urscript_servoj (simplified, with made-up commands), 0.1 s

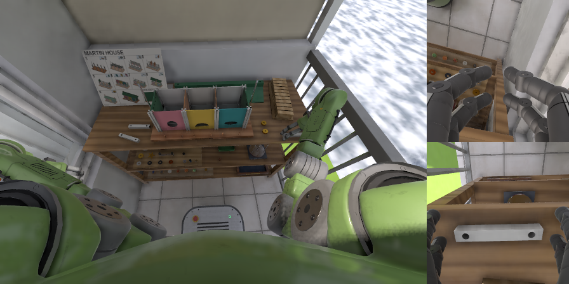R joints 34 6 62 38 130 135 6, 490 -471 32, 0 0 -100, 0 100 0, 126, tips 19 -74 147, 18 74 146, -18 74 146, -18 -74 146. L joints 61 -8 74 47 119 149 -18, 294 582 62, 0 0 -100, -24 97 0, 13, tips 19 14 146, 18 -15 146, -18 -14 146, -18 15 147. Torso joints 622. Base. Camera 100 -3 672, 50 -3 -86, -5 -100 0
right: servoj([0.5923, 0.1093, 1.0896, 0.6557, 2.2701, 2.3490, 0.1049])
right: rq_move(0)
right: set_thumb([0.019, -0.074, 0.147])
right: set_index([0.018, 0.074, 0.146])
right: set_middle([-0.018, 0.074, 0.146])
right: set_ring([-0.018, -0.074, 0.146])
left: servoj([1.0658, -0.1385, 1.2888, 0.8285, 2.0713, 2.6088, -0.3203])
left: rq_move(229)
left: set_thumb([0.019, 0.014, 0.146])
left: set_index([0.018, -0.015, 0.146])
left: set_middle([-0.018, -0.014, 0.146])
left: set_ring([-0.018, 0.015, 0.147])
set_torso([0.622])
set_base([0.000, 0.000, 0.0000])

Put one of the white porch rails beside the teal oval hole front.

right: servoj([0.5913, 0.1126, 1.0542, 0.6704, 2.2933, 2.3157, 0.1288])
right: set_middle([-0.018, 0.073, 0.146])
left: rq_move(228)
left: set_index([0.018, -0.015, 0.147])
left: set_middle([-0.018, -0.015, 0.147])
left: set_ring([-0.018, 0.015, 0.146])
set_base([0.000, 0.000, -0.0001])
